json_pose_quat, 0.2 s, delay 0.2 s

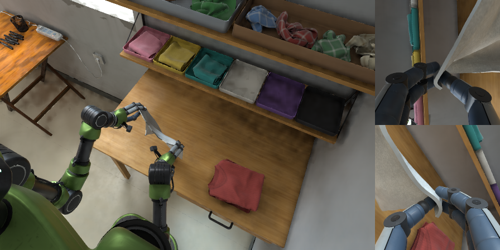R 508 -66 1056, 92 -1 -38, 33 -48 81, 0, tips 0 -7 146, 12 5 148, -12 6 147. L 569 153 1110, 89 -35 -30, -27 13 -95, 0, tips 0 7 146, 12 -6 146, -12 -4 146. Base. Camera 121 -303 2017, 45 22 -86, 46 -89 1
{"right": {"position": [0.508, -0.066, 1.056], "rotation": [0.287, 0.714, 0.424, 0.477], "gripper": 0.000, "thumb": [0.000, -0.007, 0.146], "index": [0.012, 0.005, 0.148], "middle": [-0.012, 0.006, 0.147]}, "left": {"position": [0.569, 0.153, 1.110], "rotation": [0.339, -0.446, 0.672, -0.485], "gripper": 0.000, "thumb": [0.000, 0.007, 0.146], "index": [0.012, -0.006, 0.146], "middle": [-0.012, -0.004, 0.146]}, "base": [0.000, 0.000, 0.000]}

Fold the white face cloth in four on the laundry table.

{"right": {"position": [0.496, -0.080, 1.076], "rotation": [0.373, 0.681, 0.473, 0.415], "thumb": [0.000, 0.010, 0.138], "index": [0.012, -0.009, 0.141], "middle": [-0.012, -0.007, 0.142]}, "left": {"position": [0.548, 0.155, 1.081], "rotation": [0.348, -0.511, 0.649, -0.444], "thumb": [0.000, -0.011, 0.137], "index": [0.012, 0.007, 0.141], "middle": [-0.012, 0.008, 0.141]}}
